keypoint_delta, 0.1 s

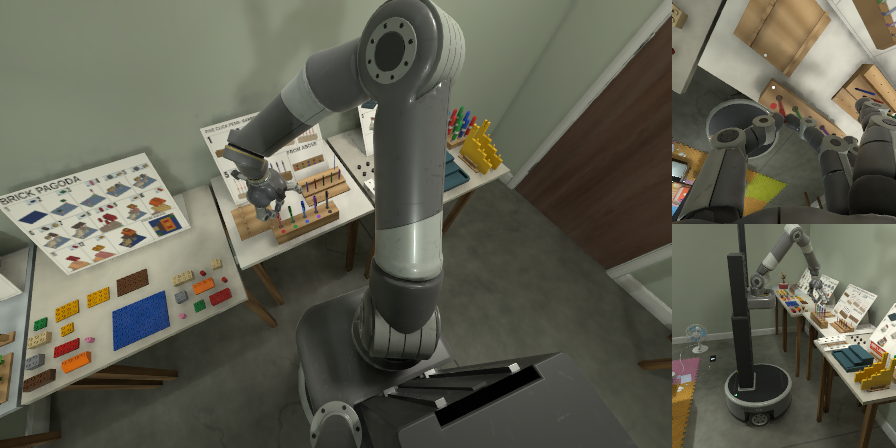R -194 678 477, 2 99 12, 47 -11 88, 0, tips 0 -12 176, 30 100 174, 0 10 178, -30 100 173. Base. Head -20 58. Camera 1625, 0 85 53, 100 0 0

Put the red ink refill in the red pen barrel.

R500500500t500499500i500500500m500501500r500501500 B500500500
